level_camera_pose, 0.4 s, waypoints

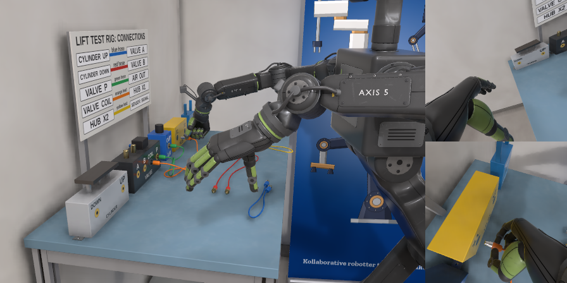R -103 447 1500, -48 83 -27, 23 42 88, 2, tips 19 35 106, 20 58 108, 7 45 62, -10 43 55, -22 42 50. L 19 283 677, -13 97 21, 99 14 -1, 96, tips 15 12 123, 21 -106 124, 4 -106 125, -13 -107 122, -28 -104 102. Base. Camera 487, 0 29 96, 100 0 0
R474612625452583473523542588002t500500500i500500500m500500500r500500500l500500500 L505571419487597521599514499096t500500500i500500500m500500500r500500500l500500500 B500500500

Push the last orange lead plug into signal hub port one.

R474612625452583473523542588000t501508496i501492496m500500501r500501500l501500501 B499500500
